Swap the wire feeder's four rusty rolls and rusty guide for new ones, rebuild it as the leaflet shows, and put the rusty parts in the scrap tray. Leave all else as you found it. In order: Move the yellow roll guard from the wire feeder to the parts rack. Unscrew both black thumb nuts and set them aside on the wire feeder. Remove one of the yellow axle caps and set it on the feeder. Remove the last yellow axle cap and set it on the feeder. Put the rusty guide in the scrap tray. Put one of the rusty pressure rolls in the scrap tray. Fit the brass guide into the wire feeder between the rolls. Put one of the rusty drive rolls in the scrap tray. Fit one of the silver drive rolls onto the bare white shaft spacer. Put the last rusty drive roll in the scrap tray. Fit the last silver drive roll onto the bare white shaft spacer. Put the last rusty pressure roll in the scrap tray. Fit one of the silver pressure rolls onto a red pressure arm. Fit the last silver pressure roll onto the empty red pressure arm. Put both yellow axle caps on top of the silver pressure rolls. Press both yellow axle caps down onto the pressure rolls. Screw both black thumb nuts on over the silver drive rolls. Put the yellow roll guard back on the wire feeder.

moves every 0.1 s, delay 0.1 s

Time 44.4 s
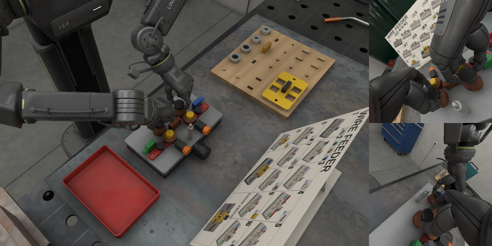C555 R484670369499600499573501569018t514519604i512563606m505537554r492533549l482534544e397611348 L498670385500600500425500566018t514482604i512439605m506463554r492466549l482467545e514586457

R499498502500559499500t499495500i500503499m500500503r500500502l500499502 L500499503500559500500t499503500i500498500e528516543
R499498503501554499500i501503499m500500505r500501504l500499503e500454510 L500499502499556500500t499503500i500498500m500500503r500500502l500500501e524519537
R498498503501551499500t499498500i501501499m500500505e502478506 L500500502499553501500m500500505r500500503l501501502
R499499503501550499500t499499500m500500505r500500502l500500503e500507498 L500500502499551501500m500500505r500501503l500500503
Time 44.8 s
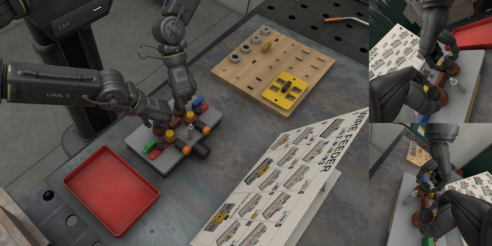C555 R484670370499600499599502513023t514515604i513565605m505537558r492534552l482533547e395595350 L498670386500600501479499598022t513485604i512436605m505463556r492466551l482468546e522591469

R500498501500550498500i500499500r500500502 L500498500499549500500i501500500m500500505r500500502l500500503e508511512
R501498499500550498500r499500503l500500502 L500497498498548500500r500500502e516537514
R501498499499550498500t500501500m500500501 L500498498498549501500t500498500i501501500m500500503r499499503l500500503e521562516
R502498501499555499500t500504500i500496500m500500501 L502499501499555501500t500495500i500504500
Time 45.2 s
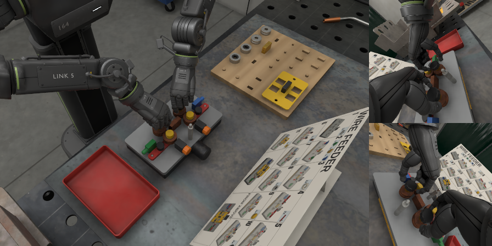C555 R484670369500600501591501459023t513515604i513564605m505536562r491534555l482533549e398599350 L498670385502600501533499594022t513485604i513436605m505464561r492467554l482468549e526598473

R501499502499562500500e547490520 L501500502500563502500
R500499501499559500500t499504500i500496500e551478528 L499499502499559502500t500496500i500504500
R499499500499548500500t499500500i500496500e546471531 L497499501499548503500t499496500i500499500
R498498500498530500500t500498500i500496500 L498499501499530502500i500499500
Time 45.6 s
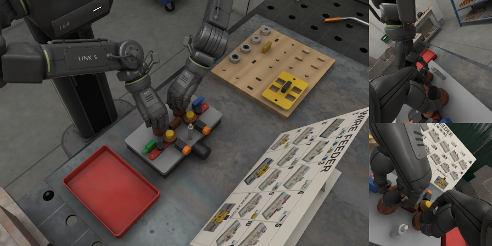C555 R484670370501600501549500413018t512517604i513560605m505536562r491534556l482533550e412594356 L498670386500600500583500556017t513481605i513439605m506464562r491466555l482468550e527614469

R498498501499516501500i500496500 L498499501499516501500t500495499i501506499l500500499
Ri500496500 L498499500t501487497i502514497m500500498r500500498l501500498
Rt500506499i500496499l501500500 Lt501480493i502521494m500500497
Rt501514498i501488497m500500498r500500498l501500498 Lr500500498l501500498
